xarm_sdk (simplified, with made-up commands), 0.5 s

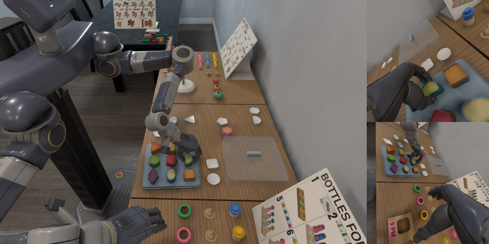R 400 -361 212, 0 0 -100, 50 86 0, 96, tips 15 -12 123, 21 106 124, 4 106 125, -13 107 122, -28 104 102. L 454 18 39, -1 1 -100, -96 -27 0, 27, tips 16 -25 124, 24 -67 125, 7 -67 125, -10 -43 56, -22 -41 51. Camera 564 -514 759, -17 71 -68, 97 22 -2
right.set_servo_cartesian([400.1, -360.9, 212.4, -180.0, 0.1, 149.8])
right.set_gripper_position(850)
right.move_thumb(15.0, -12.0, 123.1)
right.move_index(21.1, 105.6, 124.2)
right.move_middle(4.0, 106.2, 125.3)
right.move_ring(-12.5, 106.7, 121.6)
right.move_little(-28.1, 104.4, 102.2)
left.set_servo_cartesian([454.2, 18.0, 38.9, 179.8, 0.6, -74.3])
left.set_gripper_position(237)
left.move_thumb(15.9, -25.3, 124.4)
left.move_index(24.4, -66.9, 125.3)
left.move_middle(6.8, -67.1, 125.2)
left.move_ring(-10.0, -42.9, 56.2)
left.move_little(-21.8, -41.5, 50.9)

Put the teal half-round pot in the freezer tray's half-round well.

right.set_servo_cartesian([400.2, -361.0, 212.3, -179.9, 0.2, 149.8])
left.set_servo_cartesian([454.1, 18.0, 38.8, 179.8, 0.5, -74.3])
left.set_gripper_position(339)
left.move_thumb(15.7, -19.2, 124.5)
left.move_index(24.5, -73.4, 125.6)
left.move_middle(6.6, -73.5, 125.3)
left.move_ring(-10.0, -42.0, 58.2)
left.move_little(-21.1, -40.5, 51.8)
